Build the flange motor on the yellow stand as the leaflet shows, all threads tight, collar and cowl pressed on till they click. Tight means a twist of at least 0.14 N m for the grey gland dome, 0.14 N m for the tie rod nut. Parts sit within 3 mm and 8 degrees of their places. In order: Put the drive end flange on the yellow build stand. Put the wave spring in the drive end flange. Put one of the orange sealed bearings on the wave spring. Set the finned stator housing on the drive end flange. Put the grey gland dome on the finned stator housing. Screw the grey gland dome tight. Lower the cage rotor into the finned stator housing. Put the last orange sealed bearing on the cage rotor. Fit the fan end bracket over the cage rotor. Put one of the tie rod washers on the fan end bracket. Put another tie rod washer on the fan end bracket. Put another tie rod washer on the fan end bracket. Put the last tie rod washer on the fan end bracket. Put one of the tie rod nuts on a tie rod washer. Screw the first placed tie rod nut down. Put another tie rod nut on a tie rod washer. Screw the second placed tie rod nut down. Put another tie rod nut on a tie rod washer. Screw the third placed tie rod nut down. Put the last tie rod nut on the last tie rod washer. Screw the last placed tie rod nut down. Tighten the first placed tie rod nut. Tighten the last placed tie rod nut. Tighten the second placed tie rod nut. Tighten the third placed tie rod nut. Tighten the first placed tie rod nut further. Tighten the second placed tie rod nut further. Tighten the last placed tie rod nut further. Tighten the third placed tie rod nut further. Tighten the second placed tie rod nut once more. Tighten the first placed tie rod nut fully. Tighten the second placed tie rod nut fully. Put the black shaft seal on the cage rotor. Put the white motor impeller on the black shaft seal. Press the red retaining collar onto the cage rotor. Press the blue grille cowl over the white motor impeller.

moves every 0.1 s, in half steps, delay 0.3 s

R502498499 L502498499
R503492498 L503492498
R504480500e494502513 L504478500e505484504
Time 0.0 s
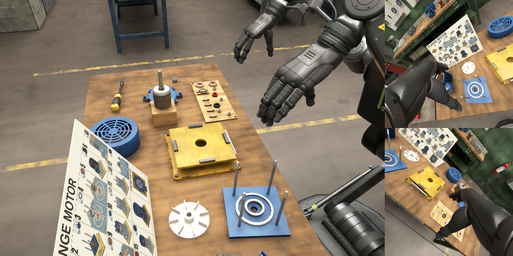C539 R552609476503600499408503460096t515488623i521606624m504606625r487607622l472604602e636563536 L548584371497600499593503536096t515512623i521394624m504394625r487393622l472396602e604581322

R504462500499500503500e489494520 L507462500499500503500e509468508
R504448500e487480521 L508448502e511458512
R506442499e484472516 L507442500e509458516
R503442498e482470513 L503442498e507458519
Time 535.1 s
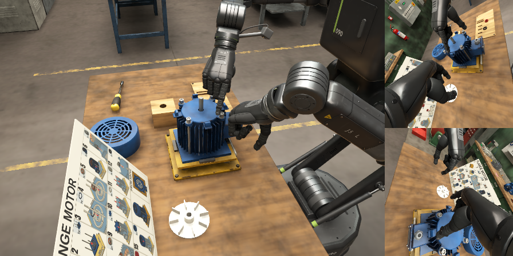C539 R520614418503600502472503404071t515488623i516605624m506544574r490540566l479539559e541568519 L532611376497600502572504431022t515479624i515428625m506456574r490460566l479461559e614601346

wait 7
R502506503499504503500t500510502i500492502
R500514504500510504500t500515502i500486502
R500520504501512506500t500516499i499484498
R501520502501512506500t500512493i500489494
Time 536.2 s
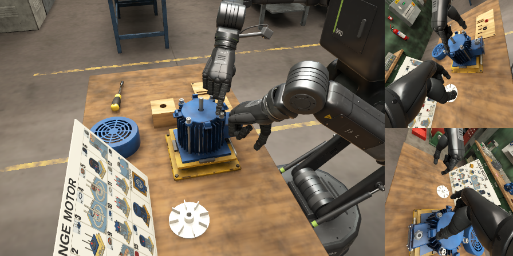C539 R520614418503600502472503404072t515488623i516605624m506544574r490540566l479539559e541568519 L532611376497600502572504431022t515479624i515428625m506456574r490460566l479461559e614601346

R501520502503512505500t500511487i500490487
R502520503503512505500t501510485i501489485
R500520504503512505500t501510489i501490489
R500520504501512506500t501512494i501490495
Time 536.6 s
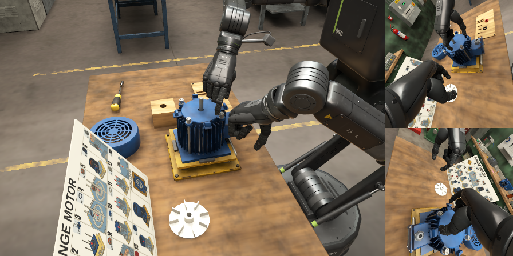C539 R520619418499600503464502407043t515507620i515586621m506544574r490540566l479539559e541569519 L532611376497600502572504431022t515479624i515428625m506456574r490460566l479461559e614601346

R501518502503512505500t501510498i501491499e500498488
R503518501503512505500t501510499i501494499e501496486
R501518502503512505500i501494499
R499516503503510505500t500499499i501495498m500500499r500500499
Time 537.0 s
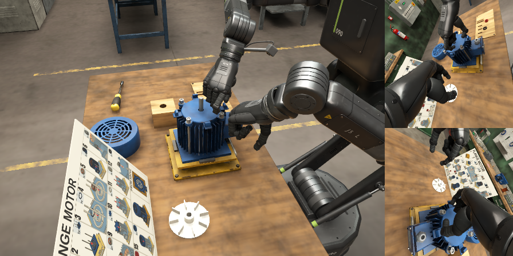C539 R519623419496600505457503410025t516519607i516574608m506544574r490540566l479539559e541570519 L532611376497600502572504431022t515479624i515428625m506456574r490460566l479461559e614601346

R500512504502506503500t499493500i500498500m499500500r499500500
Rt500499500
Rt501503500m500500501r500500501
Rt501504500
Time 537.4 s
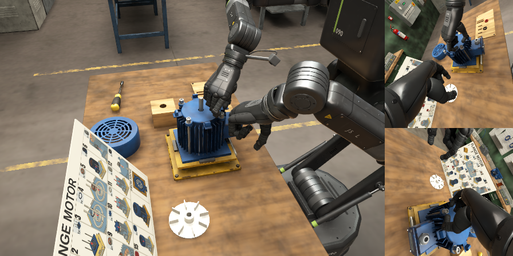C539 R519627419493600507450503414012t517528606i518566607m506544574r490540566l479539559e541570516 L532611376497600502572504431022t515479624i515428625m506456574r490460566l479461559e614601346

Rt500502499i500497499
Rt501509497i502490496m500500497r500500498l500500498
Rt500502499i500498499m500500499r500500499l501500500
Rt500500501i500503502m500500501r500500501l500500501
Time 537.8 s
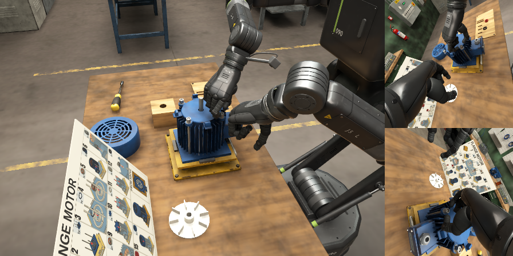C539 R519627419493599508449503414012t518527606i517566608m506544574r490540566l479539559e541570516 L532611376497600502572504431022t515479624i515428625m506456574r490460566l479461559e614601346

Ri499506503m500500502r500500501
hold
hold
hold
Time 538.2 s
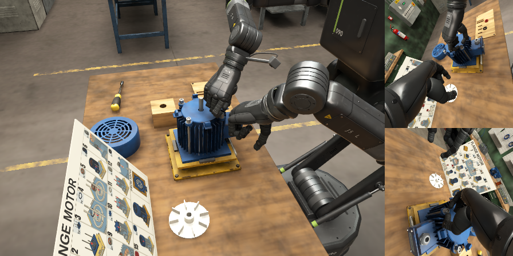C539 R519627419493599508449503414007t518531605i518562606m506543573r490540565l479539559e541570516 L532611376497600502572504431022t515479624i515428625m506456574r490460566l479461559e614601346

R504506502500502500500
R505514501500504500500
R505512501500508500500
R504504502500508500500
R502498503500506500500
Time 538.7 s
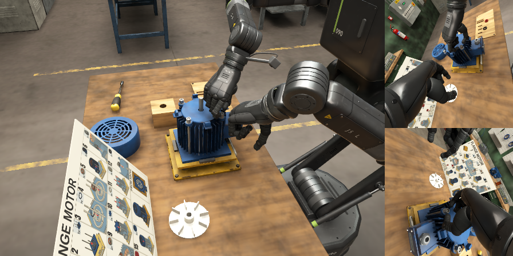C539 R519628419493599508448503415010t518529607i518565608m506544574r490540566l478539560e541571516 L532611376497600502572504431022t515479624i515428625m506456574r490460566l479461559e614601346

hold
R501498502
hold
hold
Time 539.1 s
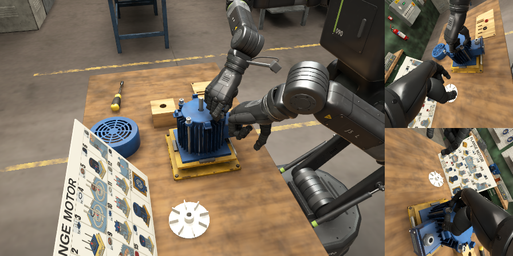C539 R519630419494599508444503417010t518529607i518565608m506544574r490540566l478539560e541572515 L532611376497600502572504431022t515479624i515428625m506456574r490460566l479461559e614601346

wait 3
R499496503
hold
hold
R502498503
hold
hold
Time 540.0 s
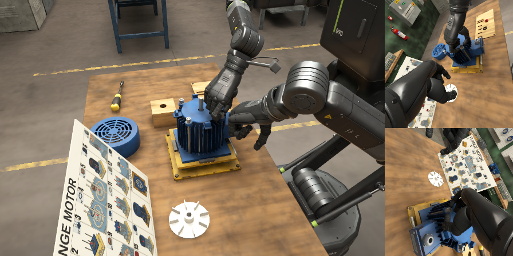C539 R519630419493599508444503417010t518529607i518565608m506544574r490540566l478539560e541572515 L532611376497600502572504431022t515479624i515428625m506456574r490460566l479461559e614601346

hold
hold
R501498502
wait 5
R503498501
hold
R503498501
hold
hold
hold
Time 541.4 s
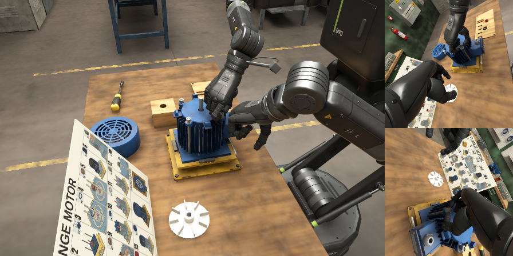C539 R519630419493599508444503417010t518529607i518565608m506544574r490540566l478539560e541572515 L532611376497600502572504431022t515479624i515428625m506456574r490460566l479461559e614601346

hold
hold
hold
R499498503
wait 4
Rt500505500i500495500
R502498503500502500500t500503499i500497499m500500499r500500499l500500499
Rt500502500i500498500m499500500r500501500
R503498501t500498500i500499500m499500500
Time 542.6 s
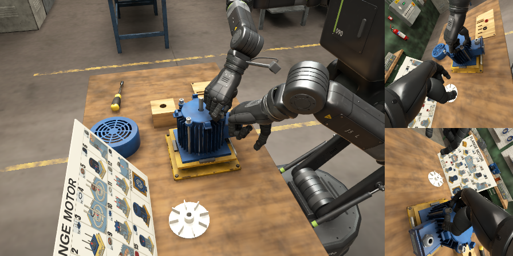C539 R519630419493599508444503417010t518529607i518565608m506544574r490540566l478539560e541572515 L532611376497600502572504431022t515479624i515428625m506456574r490460566l479461559e614601346

Rt500501499i500497499m500500499r500500499
Rt500502500i500498500m501500500r500499500l501500501
Rt500501499i500498499l501500500
Rt500501501i500499500r500500501
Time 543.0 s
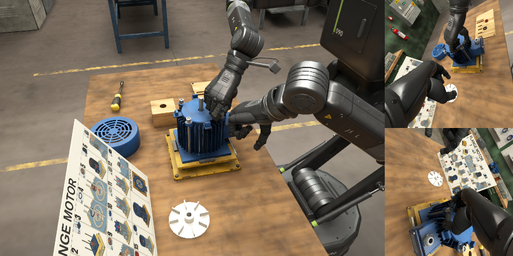C539 R519630419494599508443503418006t518531606i518562608m506543574r490541566l478539559e542572515 L532611376497600502572504431022t515479624i515428625m506456574r490460566l479461559e614601346

Rt500501500i500498499
R501498502498502501500i500498500m499500501
R502498503498504501500t500504500i500495500
R502498503500506500500
R502498503500506500500t500504500i500499500
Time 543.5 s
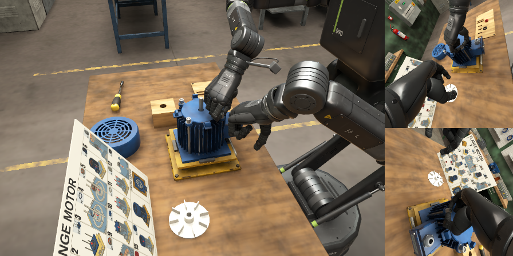C539 R519630419494599508443503418003t518534606i518560608m507543574r490540566l479539559e542572515 L532611376497600502572504431022t515479624i516428625m506456574r490460566l478461559e614601346

R504500502500506500500t500499500i500498499
R504500502500504500500t501501498i501496497m500500499r500500499
Rt500504497i501492496m500500497r500500497l500500498
Rt501507496i502491495
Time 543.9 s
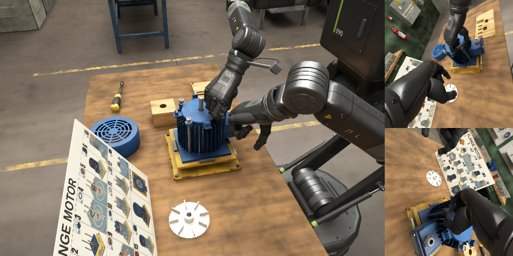C539 R519630419494599508440503420001t517535607i518559609m506543575r490540566l479539559e542572514 L532611376497600502572504431022t515479624i515428625m506456574r490460566l478461559e614601346

Rm500500497r500500497l501501497
Rt501508497i502490495m500500497r500500497
R502500503500504500500t501509496i502489494m500500497r500500497l501501498
R502502503500506500500i501489494m500500497r500500497l500500498
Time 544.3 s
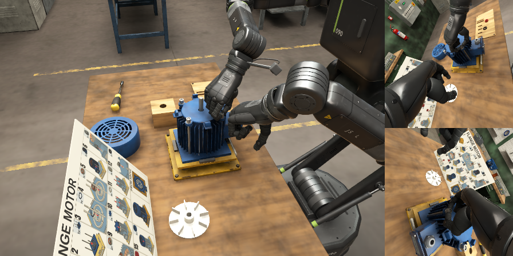C539 R519630419494599508439503421001t518535605i519558609m506544572r491540563l479539557e542572514 L532611376497600502572504431022t515479624i515428625m506456574r490460566l478461559e614601346

R502502503500506500500m500500497r499500497l500500498
R500506504502506499500m500500497r499500497l500500498
R500506504502506499500m500500497l500501498
Rt501509496m500500497r500501498l500501498
